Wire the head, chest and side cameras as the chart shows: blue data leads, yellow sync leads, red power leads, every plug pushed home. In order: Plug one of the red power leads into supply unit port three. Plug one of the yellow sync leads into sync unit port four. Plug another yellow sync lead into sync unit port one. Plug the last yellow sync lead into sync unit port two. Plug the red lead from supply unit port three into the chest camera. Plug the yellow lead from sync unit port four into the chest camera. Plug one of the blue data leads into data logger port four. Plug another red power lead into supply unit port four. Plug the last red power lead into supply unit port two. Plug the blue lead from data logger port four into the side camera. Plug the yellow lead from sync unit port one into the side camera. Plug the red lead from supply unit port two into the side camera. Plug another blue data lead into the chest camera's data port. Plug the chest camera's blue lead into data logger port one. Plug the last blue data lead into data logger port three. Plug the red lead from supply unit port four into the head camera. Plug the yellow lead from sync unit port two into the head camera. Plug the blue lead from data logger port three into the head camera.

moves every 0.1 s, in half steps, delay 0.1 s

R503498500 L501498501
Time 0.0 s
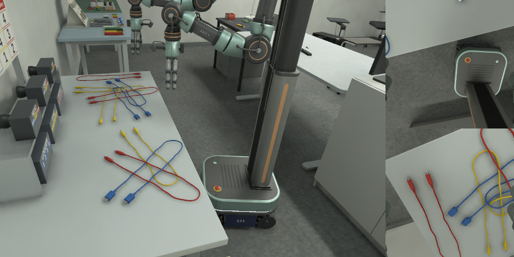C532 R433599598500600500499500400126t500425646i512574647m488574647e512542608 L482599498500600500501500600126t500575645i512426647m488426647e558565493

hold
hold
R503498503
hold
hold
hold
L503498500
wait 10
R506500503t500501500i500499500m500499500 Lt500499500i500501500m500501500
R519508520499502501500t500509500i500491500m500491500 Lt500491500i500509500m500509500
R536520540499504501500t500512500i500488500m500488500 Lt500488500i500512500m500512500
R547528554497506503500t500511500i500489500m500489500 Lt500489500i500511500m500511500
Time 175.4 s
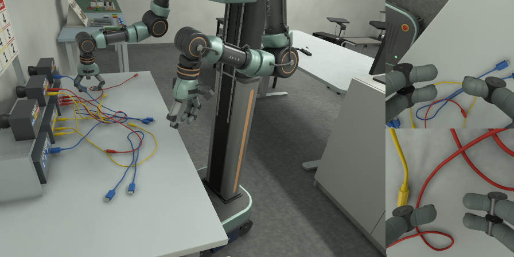C532 R384635540490599513406495465039t500471631i512528632m488528632e459563572 L494603419493600496445493417024t500521629i512480631m488480630e567564456

Rt500485511i500515511m500515511
Rt500490509i500510508m500510508
hold
hold
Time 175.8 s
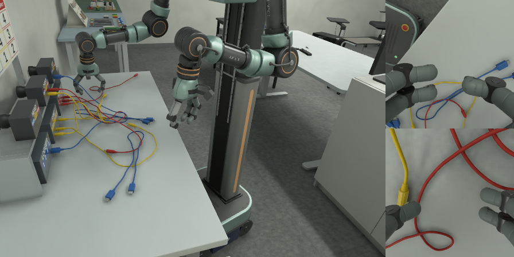C532 R384635540490599513406495465064t500459641i512541643m488541643e459563572 L494603419493600496445493417024t500521629i512480631m488480630e567564456

R501498501
hold
Rt500499500
Rt500499500
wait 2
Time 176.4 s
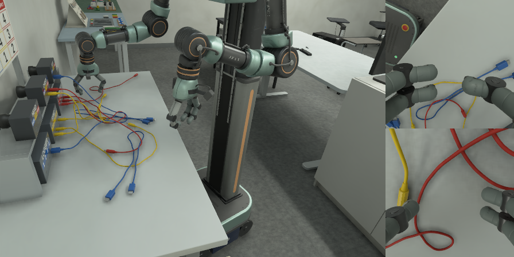C532 R384635540490599513406495465066t500458642i512541643m488541643e459563572 L494603419493600496445493417024t500521629i512480631m488480630e567564456

R503494500
R503488500
R503478500
R501468499
R503466497
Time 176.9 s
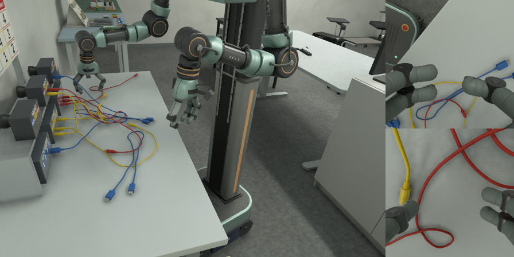C532 R384632540490599513406495465066t500458642i512541643m488541643e459563573 L494603419493600496445493417024t500521629i512480631m488480630e567564456

R504472499
R503484500
hold
hold
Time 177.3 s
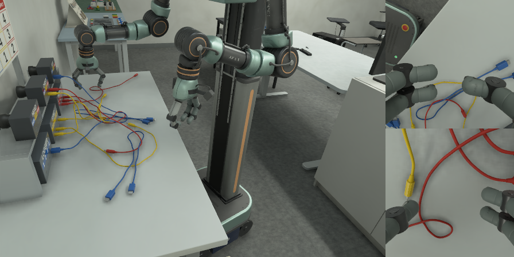C532 R385628540490599513406495465066t500458642i512541643m488541643e459563573 L494603419493600496445493417024t500521629i512480631m488480630e567564456

hold
hold
R518500507503514506500t500501499i500498498m500498498
R537502512505530511500t500506494i500490488m500490488
R552512516507544516500t500512488i500488488m500488488
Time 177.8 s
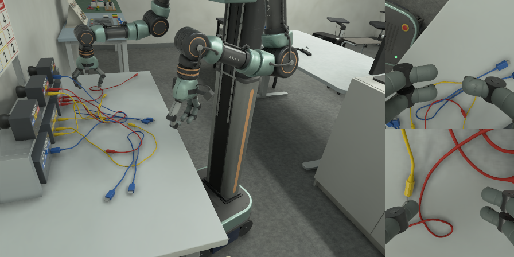C532 R387628541488598515404493472064t500458641i512540642m488540642e463564574 L494603419493600496445493417024t500521629i512480631m488480630e567564456

R552518516508546517500i500489491m500489491
R544524513510540513500t500507493i500490497m500491497
R531522509508530509500i500494499m500494499
R515514507506516506500t500503499i500494499m500494499
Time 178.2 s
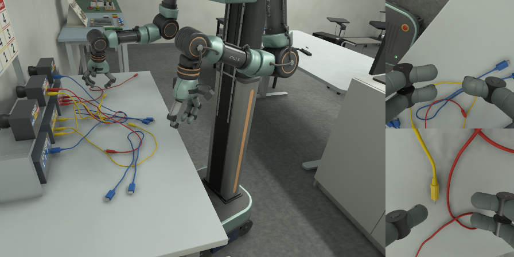C532 R396632544484596525401484500038t500471630i512526631m488526631e472566572 L494603419493600496445492417024t500521629i512480631m488480630e567564456

R506504503t500505501i500495500m500495500
Rt500506501i500499500m500499500
Rt500507499i500498499m500498499
Rt500502500i500499500m500499500
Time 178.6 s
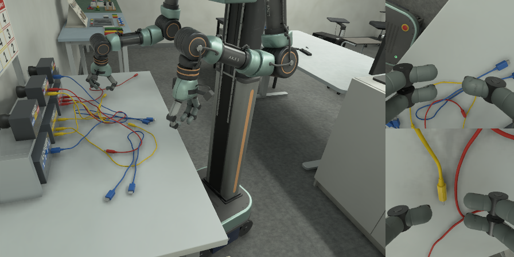C532 R397633544484595527402482504028t500476630i512521631m488521631e473566571 L494603419493600496445493417024t500521629i512480631m488480630e567564456

Rt500502498i500496499m500496499
R501512501499502496500t500499500i500500501m500500501
R504532504499502493500t500504500i500496500m500496500
R503544506500500492500
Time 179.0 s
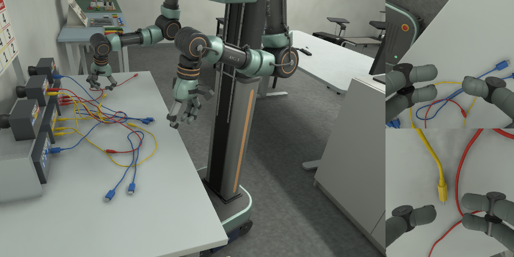C532 R397637545486595527401485505024t500478629i512519631m488519631e472566571 L494603419493600496445493417024t500521629i512480631m488480630e567564456

R503542506499500493500t500504501i500497500m500497500
R503536503499500496500t500505498i500495498m500495498
R501528501t500499500i500499500m500499500
R503516500t500501499i500498499m500498499
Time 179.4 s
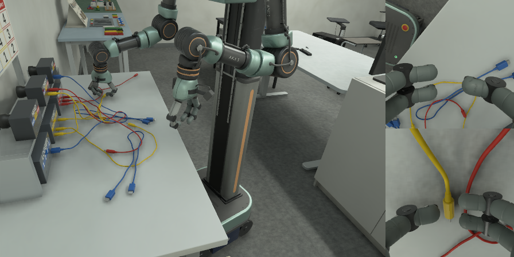C532 R398645545490596527401488505014t500483628i512515630m488515630e469566569 L494603419493600496445493417024t500521629i512480631m488480630e567564456

R501506501500500500500t500499501i500502501m500501501
hold
hold
R503500500t500501502i500500502m500499501
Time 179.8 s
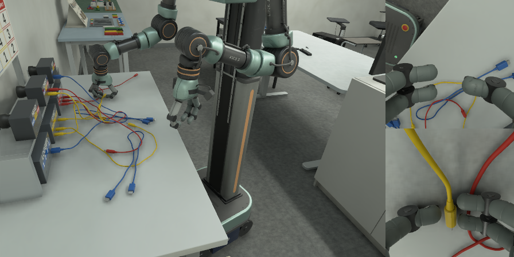C532 R398645545490596527401488505015t500483628i512515630m488515630e469566569 L494603419493600496445493417024t500521629i512480631m488480630e567564456

R501500499t500504501i500496501m500495500
hold
Rt500504500i500495500m500495499
Rt500504500i500495500m500495500
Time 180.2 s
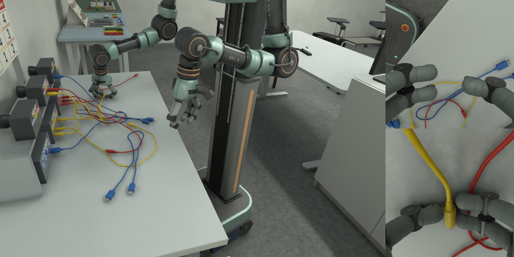C532 R397645545490596526401488505008t500487629i512512630m488511630e469566569 L494603419493600496445493417024t500521629i512480631m488480630e567564456

Rt500499500m500501500
Rt500499500i500500501m500499500
Rt500506496i500495498m500494497
Rt500514491i500490494m500488493
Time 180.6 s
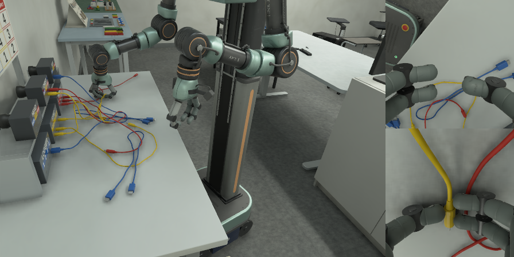C532 R397645545490596526401488505007t500486629i512511630m488511631e469566569 L494603419493600496445493417024t500521629i512480631m488480630e567564456

R504494501t500518488i500485492m500485491
R503472500i500486492
R499446499t500516490i500488494m500486492
R500422497500498500500t500513492i500491496m500488494
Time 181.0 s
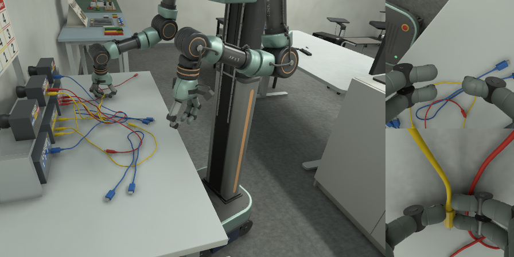C532 R398642544490596526401488505004t500488629i512509629m488510631e470566570 L494603419493600496445493417024t500521629i512480631m488480630e567564456

R500412494500490500500t500513491i500490495m500487493
R496414484501470501500t500515489i500488493m500485492
R490424476503452503500t500517488i500487492m500484491
R485436473503438503500t500518487i500486492m500483490
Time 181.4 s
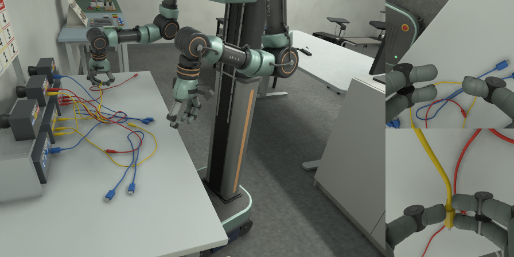C532 R396623541484596524402487485004t500488630i512509630m488510631e472566571 L494603419493600496445493417024t500521629i512480631m488480630e567564456

R479448476501432504500
R479456476501428504500t500515490i500489494m500486492
R482460476500426506500t500516489i500488493m500485491
R483462474500426506500t500518487i500487492m500484490
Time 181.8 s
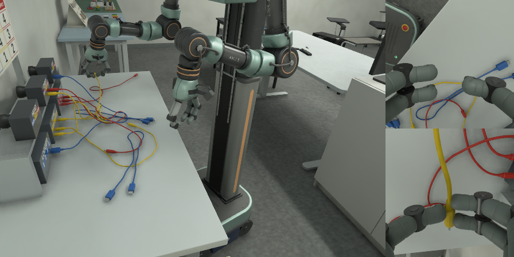C532 R392613535471595513422484439004t500488630i512509630m488510631e474566573 L494603419493600496445493417024t500521629i512480631m488480630e567564456

R482464473497424506500t500519486i500486491m500483489
R479472470497422506500
R479480470497422506500
R479486470497424503500m500483490
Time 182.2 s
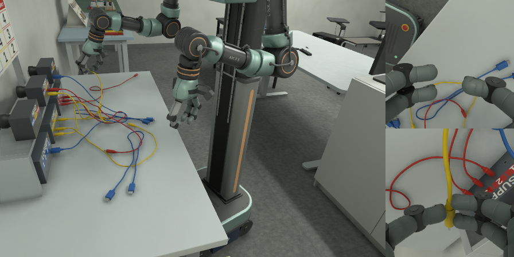C532 R388608529465594496460481410004t500488630i512508630m488510631e471565580 L494603419493600496445493417024t500521629i512480631m488480630e567564456

R478488471496426501500t500515490i500489494m500486492
R478494474494430503500t500516489i500488493m500485491
R475498474494434503500t500515490i500489494m500486492
R465502473496446501500t500516489i500488493m500485491
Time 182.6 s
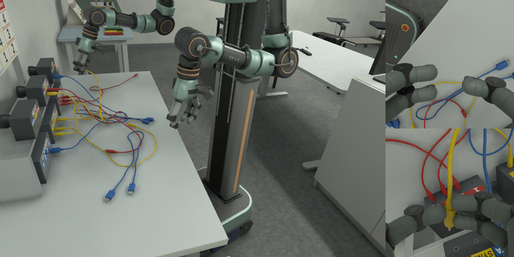C532 R383606523471593476511478403004t500488630i512509630m488510631e462562584 L494603419493600496445493417024t500521629i512480631m488480630e567564456

R455502474496460501500t500514490i500489494m500486492
R449504479499478501500t500514491i500490494m500487493
R458504488t500514490i500489494m500486492
R479502493500498500500
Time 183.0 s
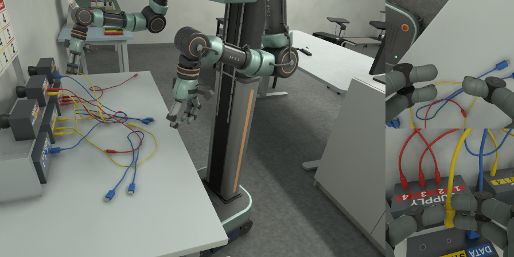C532 R374607518477592468534477409004t500488630i512509630m488510631e453560579 L494603419493600496445493417024t500521629i512480631m488480630e567564456

Rt500514491i500490494
Rm500487493
hold
hold
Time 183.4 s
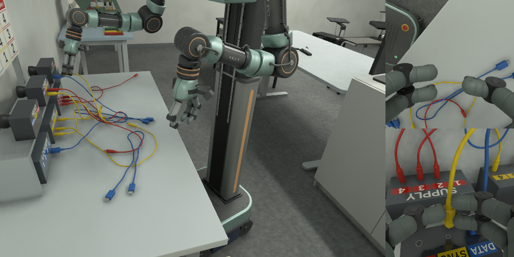C532 R372608517477592468535477409004t500488630i512509630m488510632e452560578 L494603419493600496445493417024t500521629i512480631m488480630e567564456

R494496500501504499500
R487492498500506497500
R483492497500504497500
R486496497
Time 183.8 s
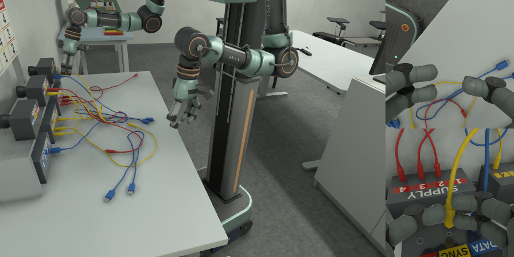C532 R370607517477592469532477408004t500488630i512509630m488510632e450559577 L494603419493600496445493417024t500521629i512480631m488480630e567564456

R487498498
R487496498t500515490i500489494m500486492
R484496498t500517488i500487492m500485490
R483496497t500518487i500486491m500483489
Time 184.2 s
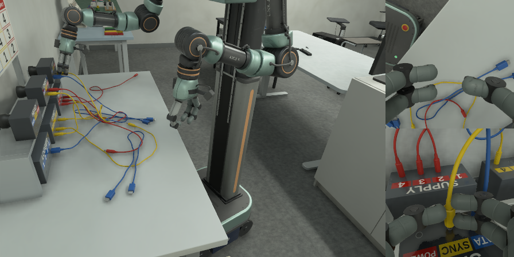C532 R367607516478593469532477408004t500489630i512509630m488510632e448559575 L494603419493600496445492417024t500521629i512480631m488480630e567564456

R479494495t500519486i500485491m500482489
R477492494
hold
R486492497
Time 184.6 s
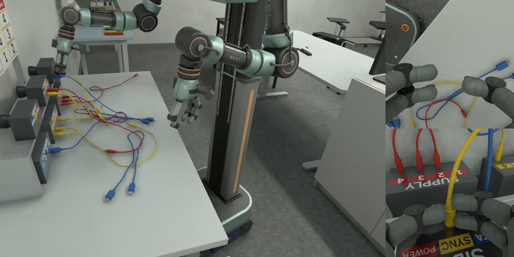C532 R366607516479593469532477408004t500489630i512509630m488510632e446558573 L494603419493600496445492417024t500521629i512480631m488480630e567564456

hold
hold
R493492498t500516488i500488492m500484490
R500492500t500507493i500497496m500494494
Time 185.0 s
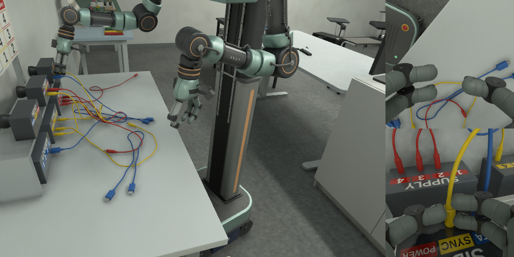C532 R366607516479593469532477408004t500489630i512509630m488510632e446558573 L494603419493600496445492417024t500521629i512480631m488480630e567564456

R501492501t500495499i500507500m500505498
Rt500490501i500511501m500510499
Rt500489502i500511501m500511500
Rt500493501m500507501
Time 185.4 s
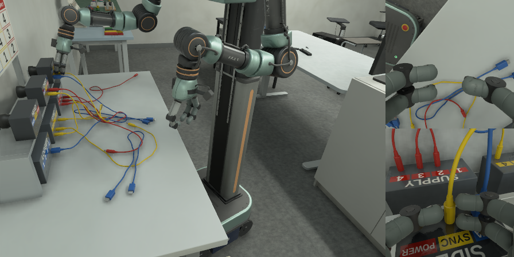C532 R366606516478592469532477408022t500479630i512519631m488519631e447558574 L494603419493600496445493417024t500521629i512480631m488480630e567564456

Rt500498499i500503500
hold
R510490502i500499500
R525476506
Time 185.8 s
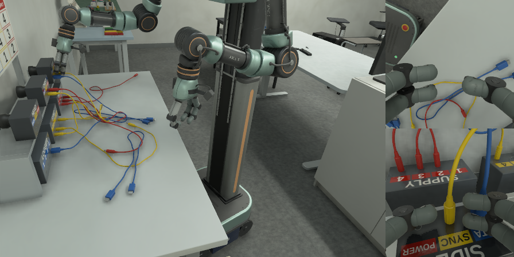C532 R366605516478592469532477408024t500479629i512520631m488520631e447558575 L494603419493600496445493417024t500521629i512480631m488480630e567564456

R541464516500504500500
R552462528500510500500
R554474545501522499500
R550492563501538499500
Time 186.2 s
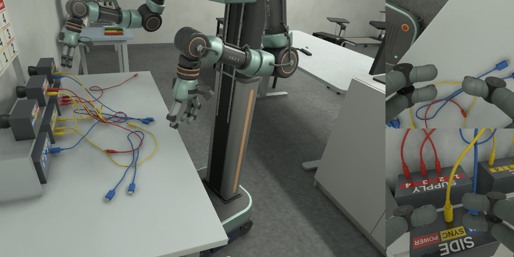C532 R376599521475593471524477406024t500479629i512520630m488520631e453559585 L494603419493600496445493417024t500521629i512480631m488480630e567564456

R544508574503550500500
R543518576503554500500
R544520577503554497500
R543516578503554497500
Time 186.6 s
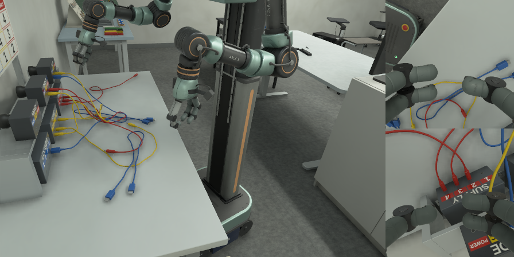C532 R384602537468593484488479403024t500479629i512520630m488520631e462556600 L494603419493600496445493417024t500521629i512480631m488480630e567564456

R543516581503556497500
R543520581501556499500
R541522580501554499500
R540524581503554497500
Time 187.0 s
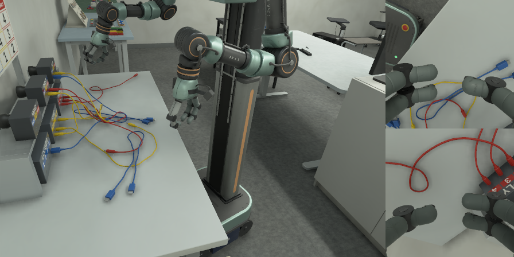C532 R393606554465594498451481415024t500479629i512520630m488520631e467548614 L494603419493600496445493417024t500521629i512480631m488480630e567564456

R538526583503556497500
R538528583500558497500
R540530581500558497500
R541532583501558496500
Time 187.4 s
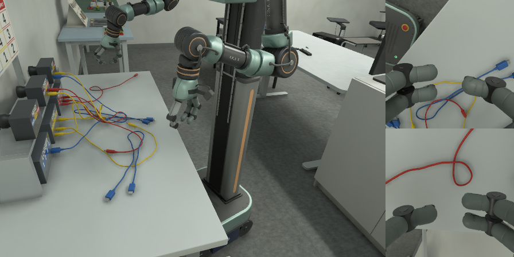C532 R402613574471595514418483446024t500479629i512520630m488520631e469539624 L494603419493600496445493417024t500521629i512480631m488480630e567564456

R542534587501558496500
R544536588500560497500
R547538594500566497500
R549540597499570496500
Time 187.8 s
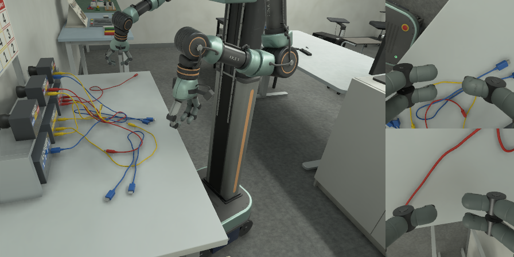C532 R410621591481595524403485482024t500479629i512520630m488520631e468529631 L494603419493600496445493417024t500521629i512480631m488480630e567564456

R551542598499570496500
R548544601497570497500
R542540590497562497500
R536532574499552499500
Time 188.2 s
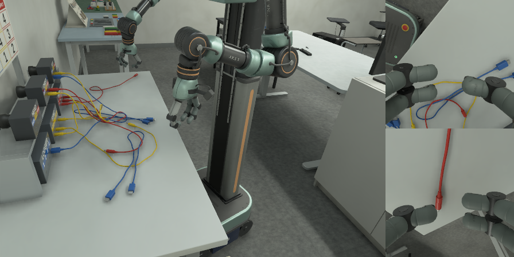C532 R421631614498596528407488534024t500479629i512520630m488520631e465520635 L494603419493600496445493417024t500521629i512480631m488480630e567564456

R522518543499532499500
R510506519
R504500504
hold
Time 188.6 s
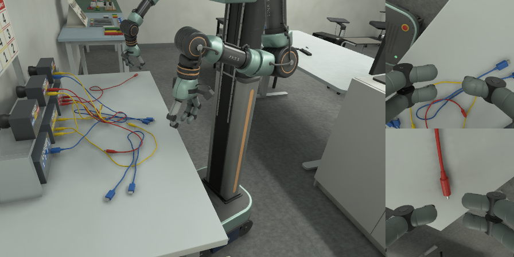C532 R423633618501596528411488543024t500479629i512520630m488520631e465519636 L494603419493600496445492417024t500521629i512480631m488480630e567564456

hold
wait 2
R501498496
hold
hold
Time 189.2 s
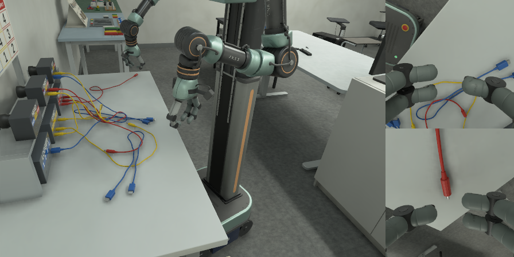C532 R423633617501596528410488543024t500479629i512520630m488520631e466519636 L494603419493600496445492417024t500521629i512480631m488480630e567564456

hold
R500512500501496501500t500501500i500499500m500498499
R499528499501492501500t500506497i500495498m500494497
R500540497500490500500t500502500i500499500m500498499
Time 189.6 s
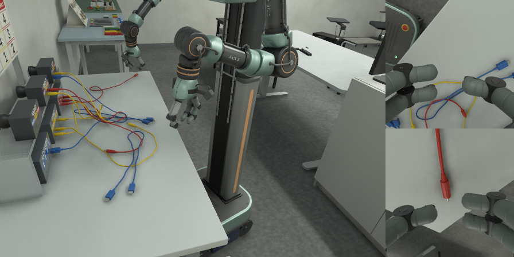C532 R422637617500596528409488540018t500482628i512517630m488517629e469524634 L494603419493600496445493417024t500521629i512480631m488480630e567564456

R501544496500490500500t500507497i500494498m500494498
R500542494t500500502i500499501m500499501
R500534494t500502499i500497499m500498499
R501518496501498501500t500498502i500501501m500501501
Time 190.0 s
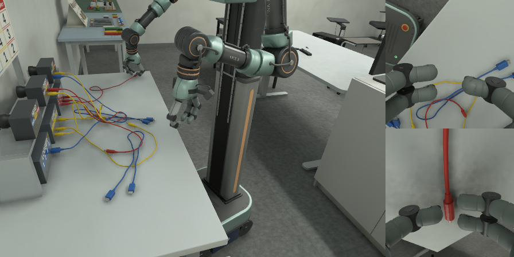C532 R422645617499596528408488537014t500484628i512515630m488515629e475535628 L494603419493600496445492417024t500521629i512480631m488480630e567564456

R503506497m500501501
R501498499500500500500
hold
Rt500499501
